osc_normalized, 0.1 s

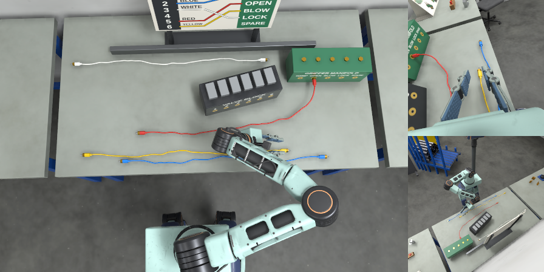R 371 -308 82, 2 -76 -65, -100 -3 0, 36. Base. Camera 153 -28 1352, 20 -1 -98, -3 -100 0

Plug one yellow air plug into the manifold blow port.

[-0.006, -0.001, -0.022, -0.004, 0.001, -0.012, 0.48, 0.000, 0.000, 0.000]
